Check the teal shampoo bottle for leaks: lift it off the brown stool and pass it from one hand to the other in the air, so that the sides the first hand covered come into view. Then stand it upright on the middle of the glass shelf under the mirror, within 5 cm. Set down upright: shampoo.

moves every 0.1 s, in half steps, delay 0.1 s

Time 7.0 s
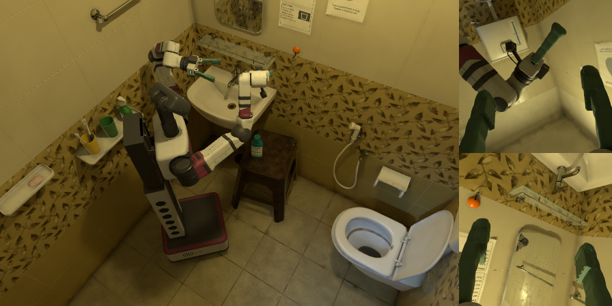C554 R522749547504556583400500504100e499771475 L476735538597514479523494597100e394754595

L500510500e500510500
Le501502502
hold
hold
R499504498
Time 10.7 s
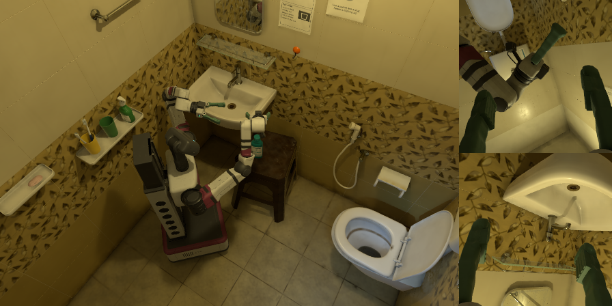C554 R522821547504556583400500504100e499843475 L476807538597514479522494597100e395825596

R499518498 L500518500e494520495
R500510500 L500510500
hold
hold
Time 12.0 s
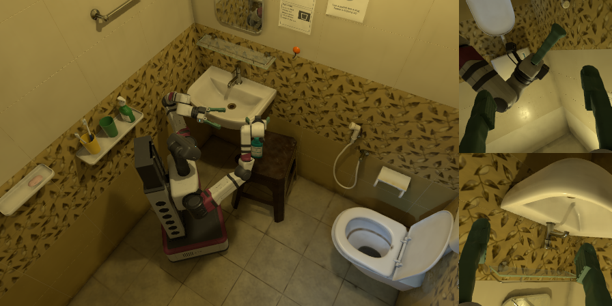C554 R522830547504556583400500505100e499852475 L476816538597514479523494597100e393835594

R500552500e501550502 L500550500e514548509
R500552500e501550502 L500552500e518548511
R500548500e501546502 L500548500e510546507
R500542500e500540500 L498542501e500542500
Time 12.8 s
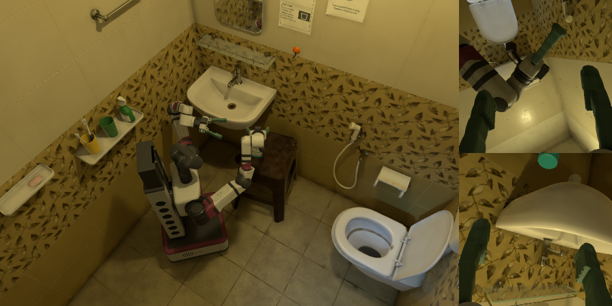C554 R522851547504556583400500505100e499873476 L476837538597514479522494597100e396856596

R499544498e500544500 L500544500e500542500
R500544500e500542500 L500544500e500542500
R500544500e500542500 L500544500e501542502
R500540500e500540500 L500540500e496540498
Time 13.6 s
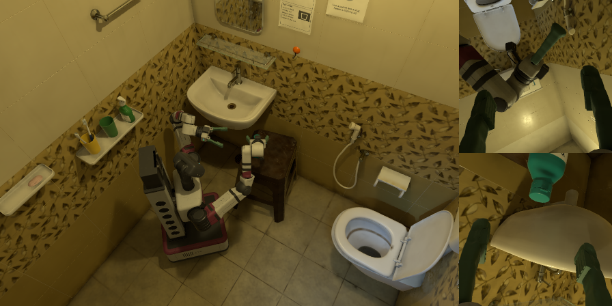C554 R522871547504556583400500505100e499892475 L476856538597514479522493597100e396875596

R500542500e500540500 L500542500e496540498
R500542500e500542500 L500544500e499542498
R499542498e500542500 L500544500e500542500
R499542498e500542500 L500542500e499542498
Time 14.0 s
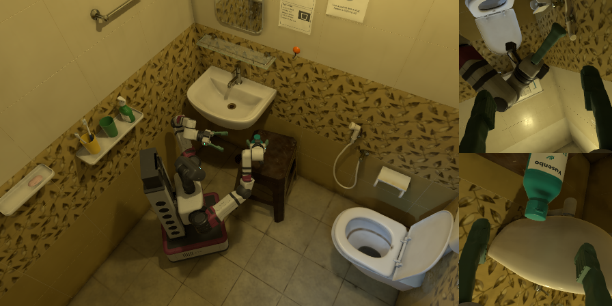C554 R522879547504556583400500504100e499902476 L476865538597514479522494597100e396885596

R500542500e500542500 L500542500e497542500
R500544500e500542500 L500544500e500542500
R500544500e500542500 L500544500e500542500
R500540500e500538500 L499540498e494540495
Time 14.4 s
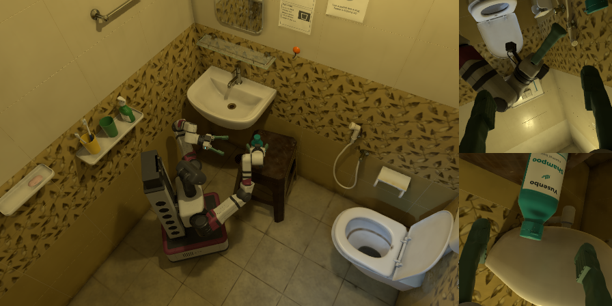C554 R522890547504556583400500505100e499912475 L476876538597514479522494597100e396895596

R500532500e499530498 L499532498e482534489
R499524498e499522498 L500524500e484526489
R499516498 L500516500e495518496
R502510499 L500508500e500508500
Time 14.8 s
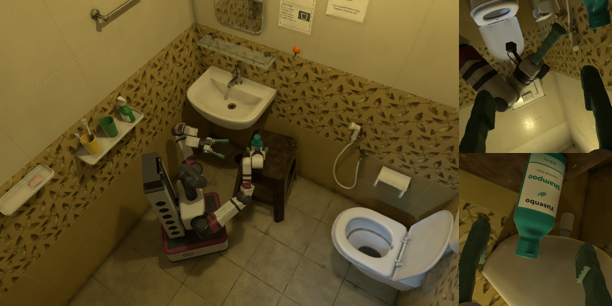C554 R522897547504556583400500504100e499919475 L476883538597514479522494597100e393902594

hold
L500502500
R500500500
hold
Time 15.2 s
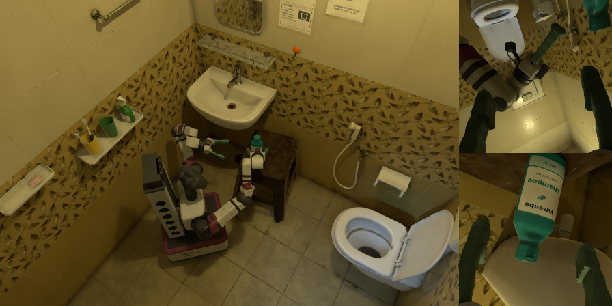C554 R522898547504556583400500504100e499920475 L476884538597514478523494597100e394904595

hold
R499504506503498500500
R502510516506494501500
R505520529510488500500
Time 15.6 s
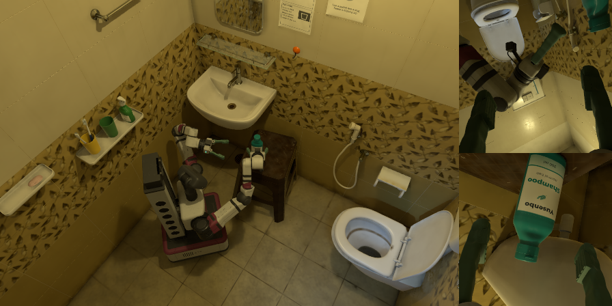C554 R522899548503555583400500504100e499921475 L476884538597514478523494597100e394904595

R504530542514486499500
R502536556513490500500
R500536566
R498534560502498499500
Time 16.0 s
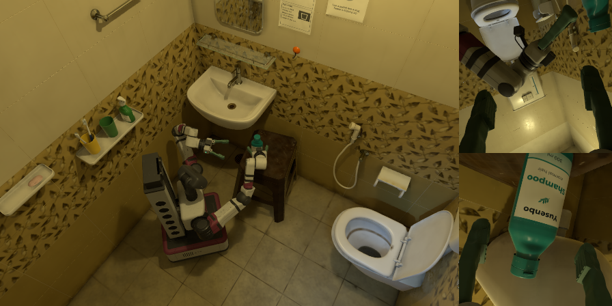C554 R523905557495548588400500495100e498925478 L476884538597514479523494597100e394904595

R498526550
R498518537
R498512524
R500506513
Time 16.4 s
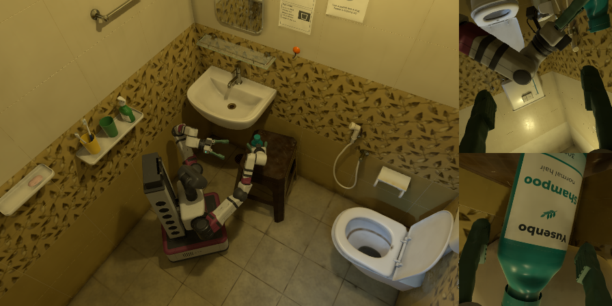C554 R523911568494547588400500494100e493924483 L476884538597514479522494597100e394904595

hold
hold
R500500500500500500461
hold
hold
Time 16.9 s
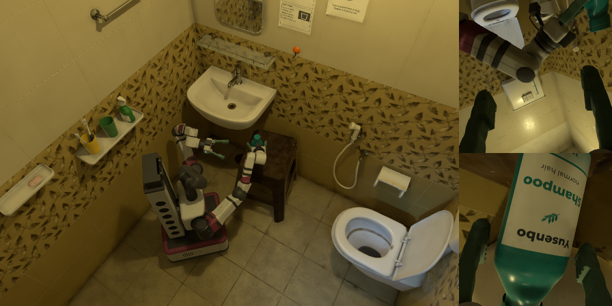C554 R523912570495547588400500494100e492923484 L476884538597514478523494597100e394904595

hold
hold
hold
hold
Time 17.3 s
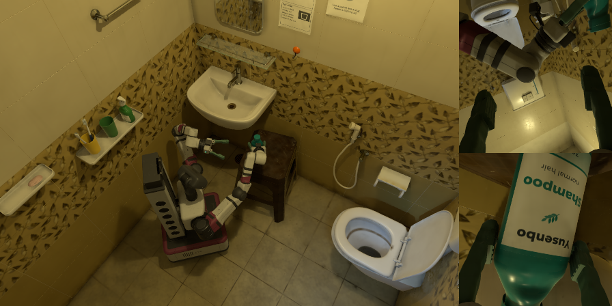C554 R523912570495547588400500494079e492923484 L476884538597514478523494597100e394904595

hold
hold
R500494493
R500484480
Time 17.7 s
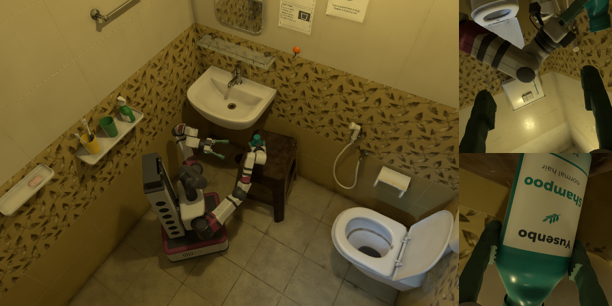C554 R523912570495547588400500494076e492923484 L476884538597514478523494597100e394904595

R501468459
R500454437
R499452436500500500500
R500462450
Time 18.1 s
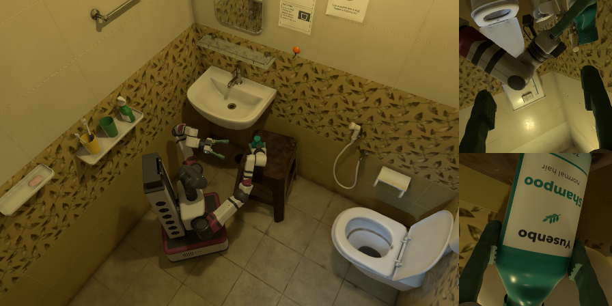C554 R523906561495547588400500494076e496924480 L476884538597514478523494597100e394904595

R498476471
R499488488
hold
hold
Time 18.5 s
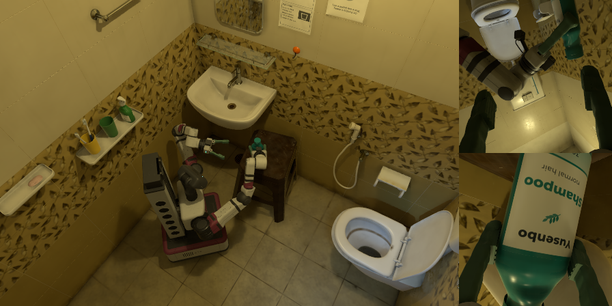C554 R522901554495547588400500494076e499923476 L476884538597514478523494597100e394904595

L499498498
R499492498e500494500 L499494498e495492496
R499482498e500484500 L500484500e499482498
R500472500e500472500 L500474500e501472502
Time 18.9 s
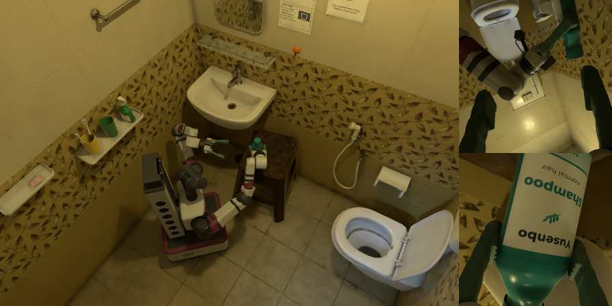C554 R522900554495547588400500494076e499922476 L476884538597514479523494597100e393903594

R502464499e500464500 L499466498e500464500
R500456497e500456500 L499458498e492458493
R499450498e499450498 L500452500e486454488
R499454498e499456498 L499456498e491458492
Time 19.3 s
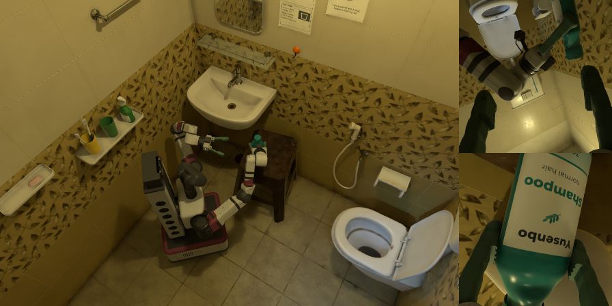C554 R523892554495547588400500494076e499914476 L476876538597514479522494597100e392895594

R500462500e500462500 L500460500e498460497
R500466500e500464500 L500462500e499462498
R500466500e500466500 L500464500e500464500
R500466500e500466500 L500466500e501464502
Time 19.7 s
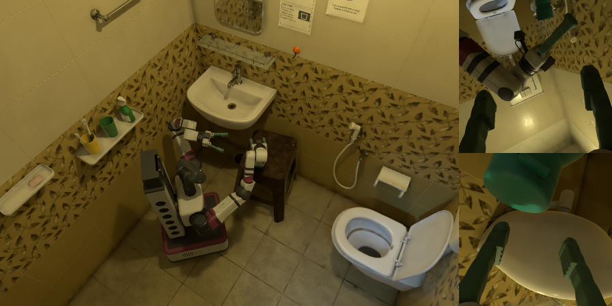C554 R523883554495547588400500494061e499905476 L476867538597514479522494597100e391886592

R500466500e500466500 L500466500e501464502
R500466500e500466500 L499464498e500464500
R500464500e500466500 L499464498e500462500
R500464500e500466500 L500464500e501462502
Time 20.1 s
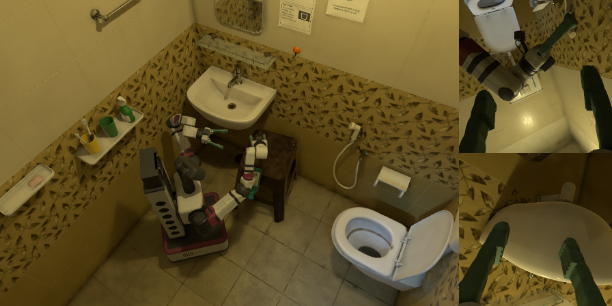C554 R523876554495547588400500494061e499897476 L476860538597514479522494597100e391879592

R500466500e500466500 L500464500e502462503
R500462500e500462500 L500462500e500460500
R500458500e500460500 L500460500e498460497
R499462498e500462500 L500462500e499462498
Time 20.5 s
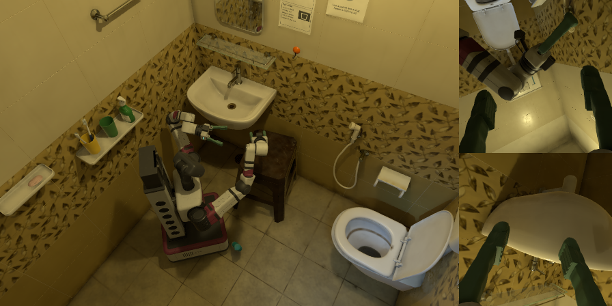C554 R523867554495547588400500494061e499889476 L476851538597514478523493597100e391870593

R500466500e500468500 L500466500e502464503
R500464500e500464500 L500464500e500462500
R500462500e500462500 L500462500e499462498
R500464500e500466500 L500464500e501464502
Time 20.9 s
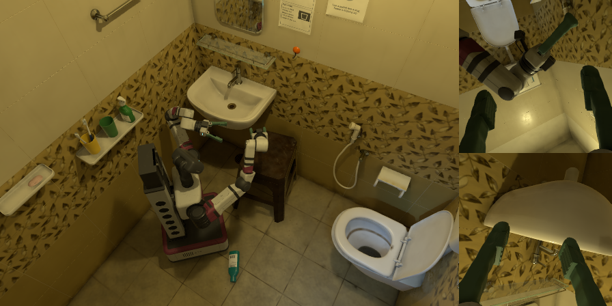C554 R523858554495547588400500494061e499880476 L476842538597514479522494597100e391862593

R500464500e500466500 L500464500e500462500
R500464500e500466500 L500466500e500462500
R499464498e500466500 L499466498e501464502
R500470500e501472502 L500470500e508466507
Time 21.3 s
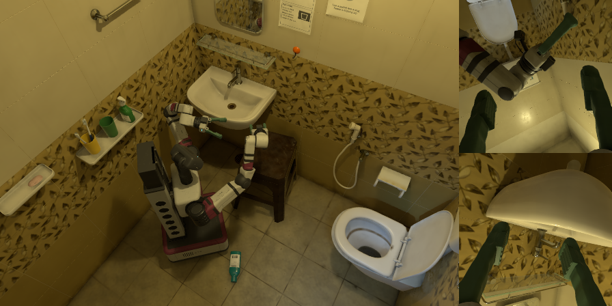C554 R523851554495547588400500494061e499872476 L476835538597514479522494597100e391854593

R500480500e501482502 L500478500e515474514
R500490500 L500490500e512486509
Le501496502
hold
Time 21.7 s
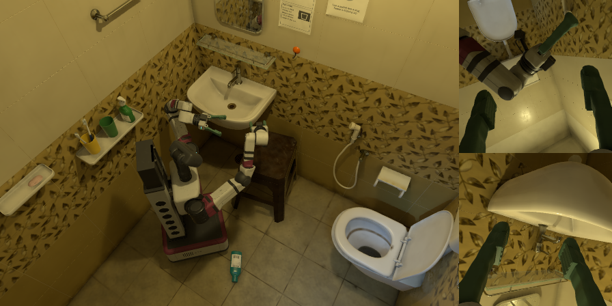C554 R522846554495547588400500494061e499868476 L476829538597514478523494597100e394848595

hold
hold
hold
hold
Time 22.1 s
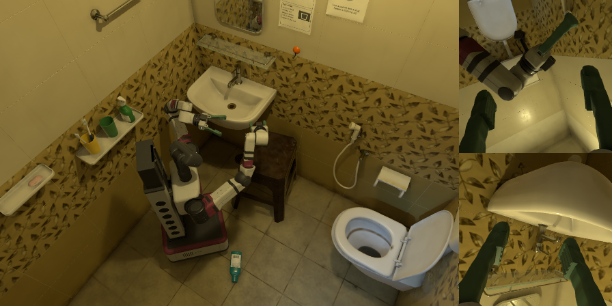C554 R522845554495547588400500494061e499868476 L476829538597514479523494597100e393849594

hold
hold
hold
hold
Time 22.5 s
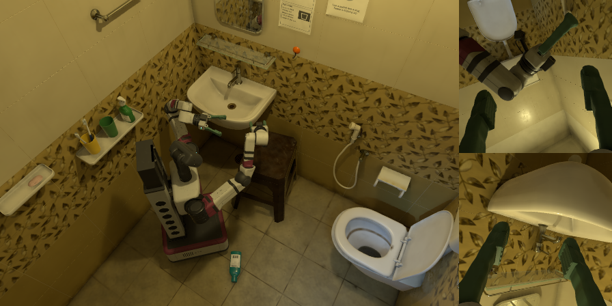C554 R522845554495547588400500494061e499868476 L476829538597514479522494597100e393849594

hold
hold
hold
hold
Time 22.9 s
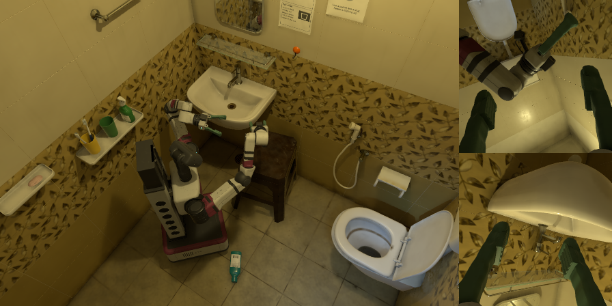C554 R522845554495547588400500494061e499868476 L476829538597514479522494597100e393848594

R512508483498496494539
R525516463496492485500
R539526443493488478500
R549536425491484472500
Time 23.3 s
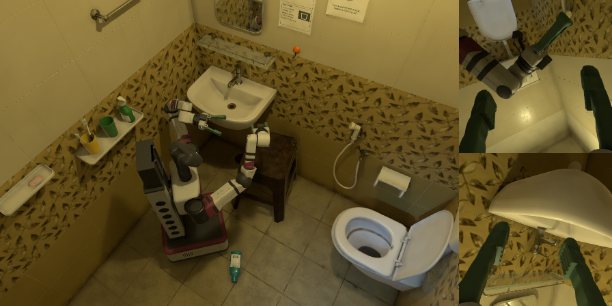C554 R524847552495549587400504492061e501869474 L476829538597514479523494597100e394849595

R550538417491482469500
R547540416491482469500
R544542416491482469500
R544544416491484469500
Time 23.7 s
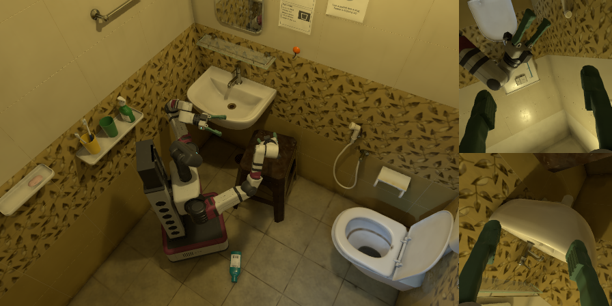C554 R536856532497555583406527478083e507874463 L476829538597514478523494597100e394849595

R546544415490484467500
R544544416490482467500
R543544415491482469500
R541544411490484470500
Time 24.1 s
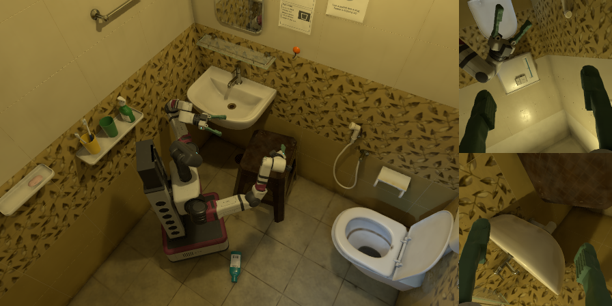C554 R546866513501561579420548464100e512881451 L476829538597514478523494597100e394849595

R538544411489484468500
R536544412489484468500
R535542411489484468500
R531540409487484470500
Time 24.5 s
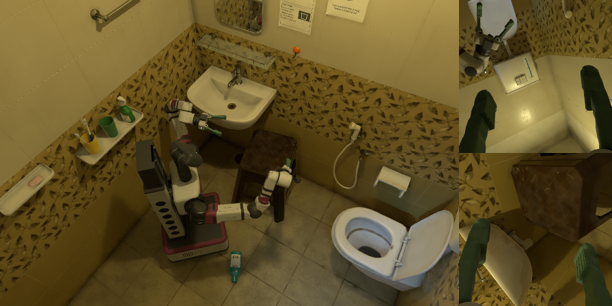C554 R553874496506566575436560452100e513887437 L476829538597514478523494597100e394849595

R527540407487484470500
R525540408484484469500
R525540408484484469500
R524538409485484471500
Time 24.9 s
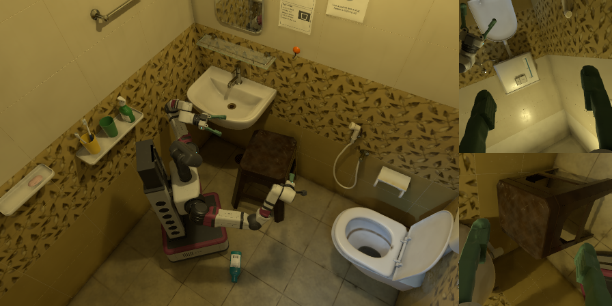C554 R561885472515571569462568438100e512891423 L476829538597514478523494597100e394849595

R521536409484486472500
R519532410481486472500
R518530411481484472500
R517530414481484475500
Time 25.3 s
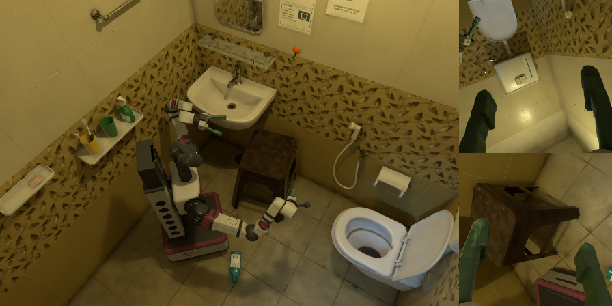C554 R565893452523575562485565426100e508894410 L476829538597514478523494597100e394849595

R514526426483486478500
R509520443487490482500
R507514460490494487500
R507510472491496492500
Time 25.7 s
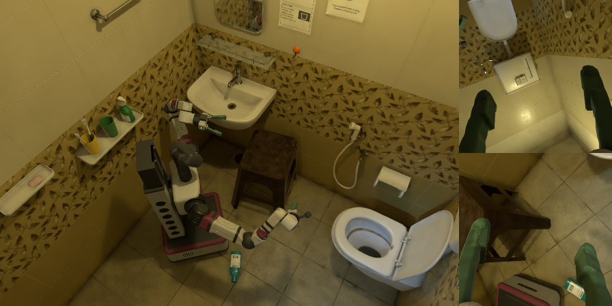C554 R568898435530578555504557418100e504895401 L476829538597514478523494597100e394849595

R504506485495498496500
hold
R498500501
hold
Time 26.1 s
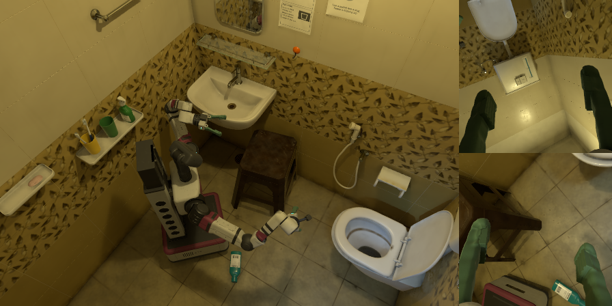C554 R569900431532579553508553416100e503896399 L476829538597514478523494597100e394849595

R500504500
R495520496500504503500
R488544494499512508500
R482570486498518514500
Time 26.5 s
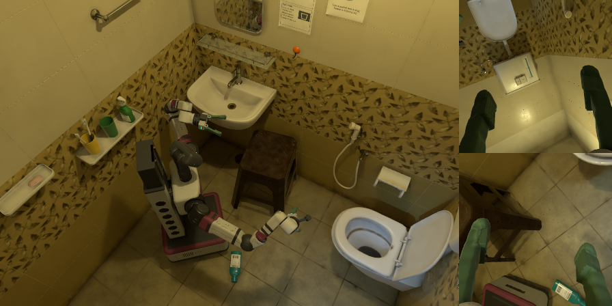C554 R568902431532579552506553415100e502897399 L476829538597514478523494597100e394849595

R477590483499522518500
R474598482499524518500
R471600482499524518500
R467598483499524518500
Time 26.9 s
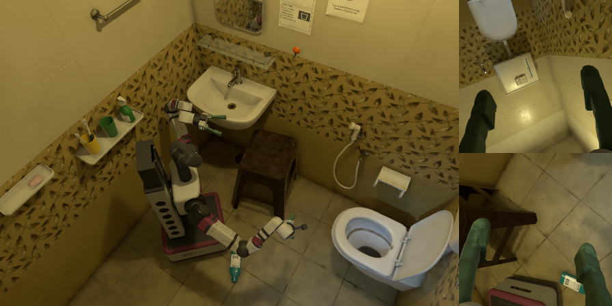C554 R564920428530583546486552416100e496909395 L476829538597514478523494597100e394849595

R462594483499524518500
R458592484499524518500
R457592483499524518500
R454590482499524516500
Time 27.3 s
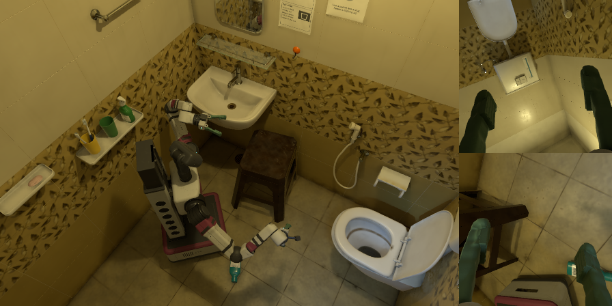C554 R555942424526588540463548420100e486921392 L476829538597514478523494597100e394849595

R452588484499524516500
R448586482501526517500
R448584482501526517500
R447586483499526516500
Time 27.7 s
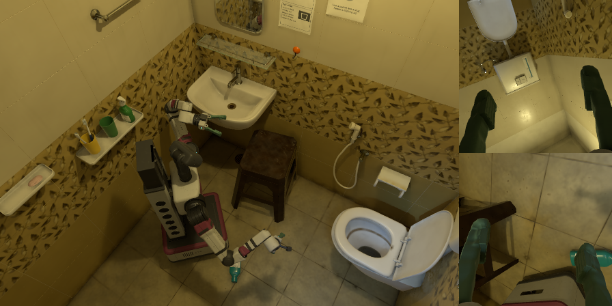C554 R544962420522591536442542430100e474932391 L476829538597514478523494597100e394849595

R445588487499526516500
R439584486499526516500
R438578484499526516500
R438576484500526513500
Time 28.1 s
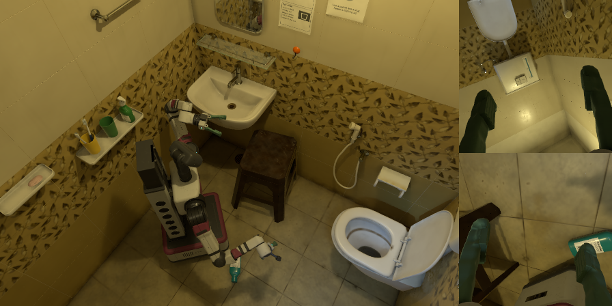C554 R532982417518593532425534444100e461940393 L476829538597514478523494597100e394849595

R436576486500526513500
R432574486499528516500
R429574486499528516500
R428574487498526514500
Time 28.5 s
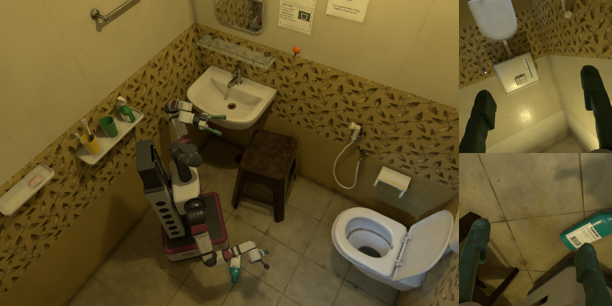C554 R517999414514595529411525461100e447946396 L476829538597514478523494597100e394849595

R427576490498526514500
R427574490498528514500
R424572490496528515500
R426570491495528514500
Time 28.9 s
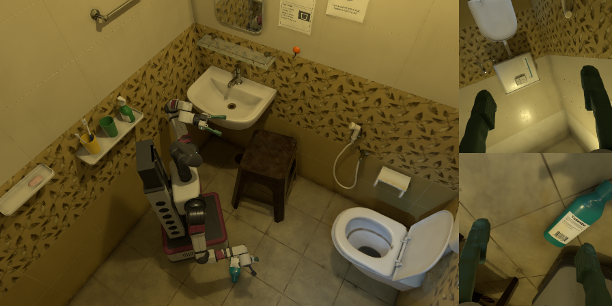C554 R501999411509596526403514481100e435950401 L476829538597514478523494597100e394849595

R430566493497526512500
R438554494498522511500
R448542494496518508500
R460530497496514505500
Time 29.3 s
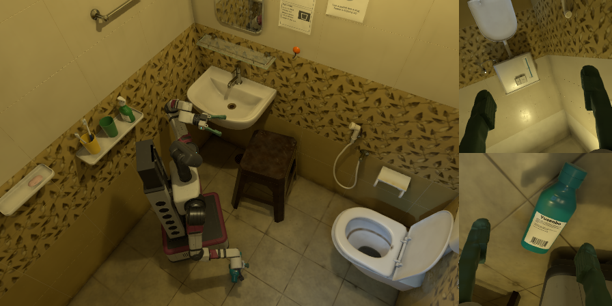C554 R486999410504597523400505498100e427951407 L476829538597514478523494597100e394849595

R472520499498508504500
R486510498500504503500
hold
hold
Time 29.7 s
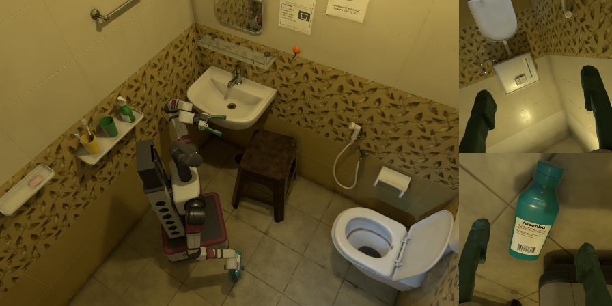C554 R478999409502598521400501508100e424952409 L476829538597514478523494597100e394849595

hold
hold
R498518504
R499542508498500501500
R501570514
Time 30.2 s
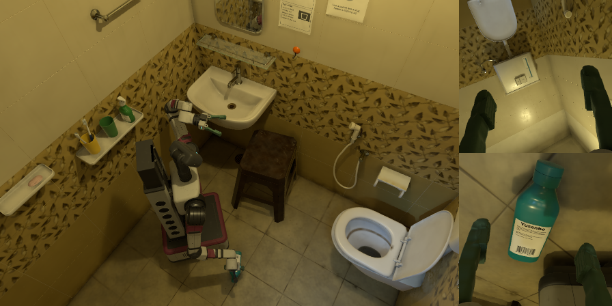C554 R478999410502598521400500508100e425952410 L476829538597514478523494597100e394849595

R503588518
R501580517500500500500
R500562513
R499542508
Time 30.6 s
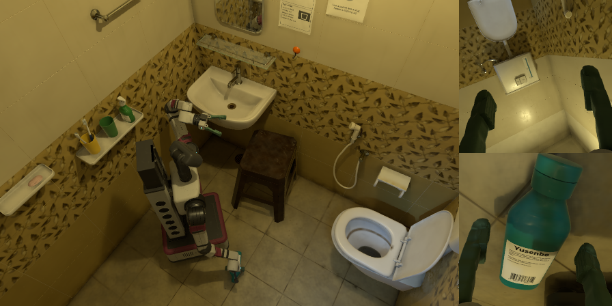C554 R479999414501598521400500508100e439955416 L476829538597514478523494597100e394849595

R501526504
R500514500
R500504500
hold
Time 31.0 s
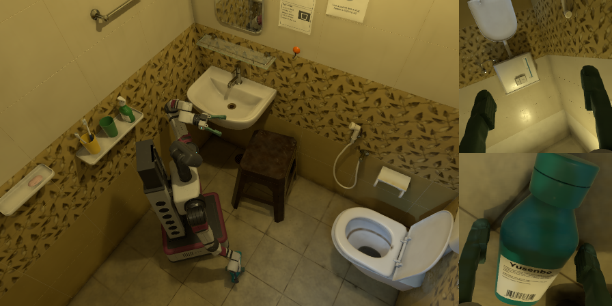C554 R479999415502598521400500508100e450954420 L476829538597514478523494597100e394849595

R499500498500500500461
hold
R500500500
hold
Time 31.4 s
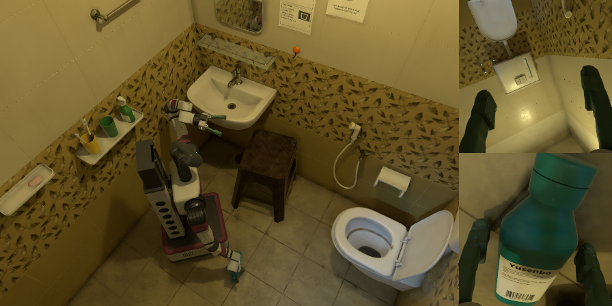C554 R479999414502598521400500508098e450954420 L476829538597514478523494597100e394849595

hold
hold
hold
hold
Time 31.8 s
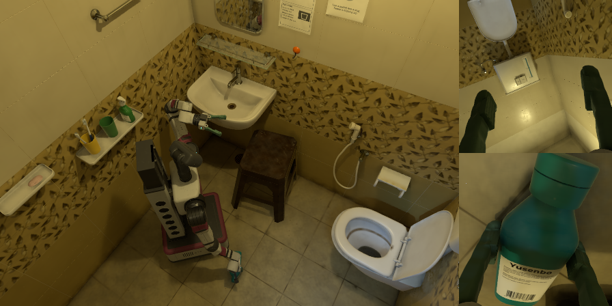C554 R479999415502598521400500508074e450954420 L476829538597514478523494597100e394849595

hold
hold
R500498500
R500488500
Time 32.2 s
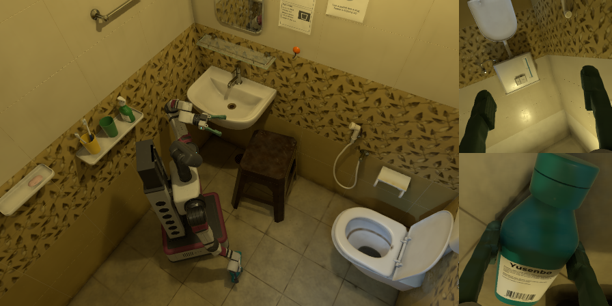C554 R479999415502598521400500508074e450954420 L476829538597514478523494597100e394849595

R500474500
R502458489
R505448474
R512458453
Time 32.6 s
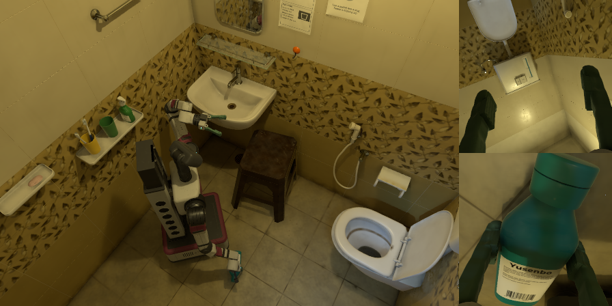C554 R479999414501598520400500508074e440955417 L476829538597514478523494597100e394849595

R515476441
R514486446
R509490463
R505494481
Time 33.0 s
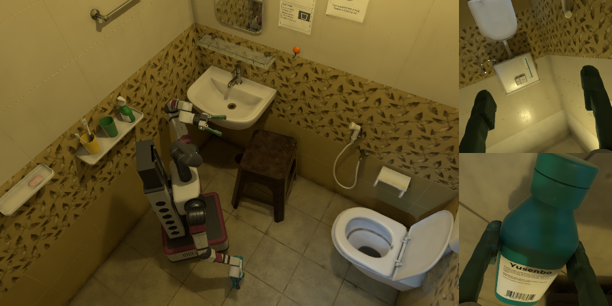C554 R482999401502598521400500508074e439952409 L476829538597514478523493597100e394849595

R501496492
hold
hold
hold
R498494501e500494500 L500494500e496492498
